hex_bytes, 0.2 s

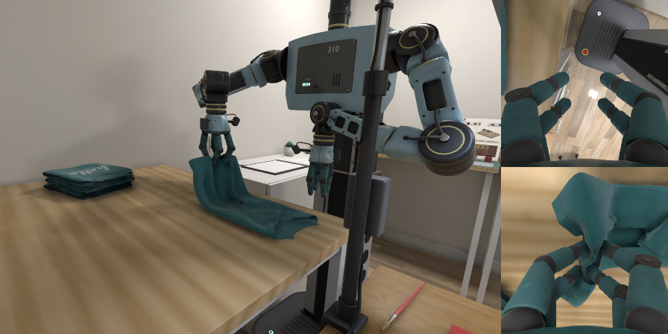R -99 152 810, 0 100 1, 73 1 -68, 2, tips 19 2 128, 19 20 129, -19 8 131, -19 -9 130. L 213 226 788, 0 100 0, 45 0 89, 35, tips 19 26 131, 19 -26 131, -19 -25 131, -19 25 131. Base. Camera 1114, 1 21 98, 100 -4 0

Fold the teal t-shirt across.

8008A0794800800800FFF800800800800800800800800800800800800800800800800800800B09800800800800800800800800800800800800800800800
